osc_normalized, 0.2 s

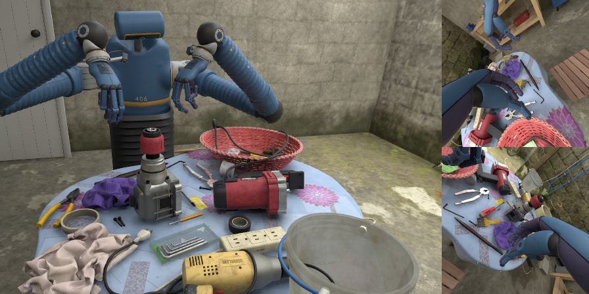R 790 -126 914, -2 -9 -100, 93 37 -5, 35, tips 15 15 144, 24 64 142, 6 64 142, -9 31 70. L 742 120 924, -4 9 -100, -54 84 9, 35, tips 15 -14 144, 24 -64 142, 6 -64 142, -9 -31 70. Camera 1753 -85 1203, -88 28 -38, 28 96 4

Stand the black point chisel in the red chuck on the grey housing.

[0.141, 0.154, -0.114, -0.015, -0.003, 0.056, 0.44, 0.000, -0.021, -0.004, 0.000, -0.004, 0.000, 0.006, -0.003, 0.000, 0.000, 0.000, 0.000, -0.008, -0.122, -0.119, -0.002, 0.014, -0.152, 0.40, 0.000, 0.029, -0.002, -0.006, 0.003, 0.000, 0.006, -0.002, 0.000, 0.000, 0.000, 0.000]
